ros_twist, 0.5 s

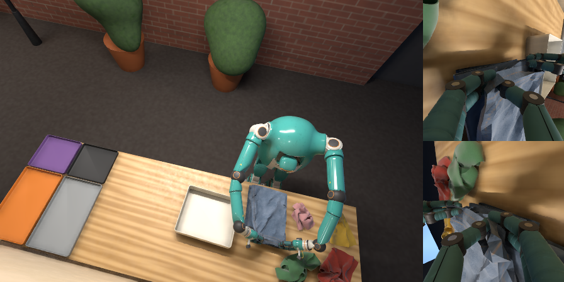R 641 -86 897, 11 71 -70, 10 -71 -70, 0, tips 0 -8 146, 12 0 146, -12 8 148. L 633 50 896, 10 -71 -70, -11 -71 70, 0, tips 0 7 146, 12 -4 146, -12 -8 147. Base. Camera 880 -436 2483, -48 -6 -87, -22 97 5

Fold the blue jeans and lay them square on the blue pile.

right_twist: {linear: {x: 0.000, y: 0.000, z: 0.000}, angular: {x: 0.00, y: 0.00, z: 0.00}}
right_gripper: {position: 0.036}
right_thumb: {thumb_x: 0.000, thumb_y: -0.098, thumb_z: 0.033}
right_index: {index_x: 0.000, index_y: 0.089, index_z: 0.023}
right_middle: {middle_x: 0.000, middle_y: 0.088, middle_z: 0.023}
left_twist: {linear: {x: 0.000, y: 0.000, z: 0.000}, angular: {x: 0.00, y: 0.00, z: 0.00}}
left_gripper: {position: 0.037}
left_thumb: {thumb_x: 0.000, thumb_y: 0.101, thumb_z: 0.034}
left_index: {index_x: 0.000, index_y: -0.087, index_z: 0.023}
left_middle: {middle_x: 0.000, middle_y: -0.087, middle_z: 0.024}
cmd_vel: {linear: {x: 0.000, y: 0.000}, angular: {z: 0.000}}
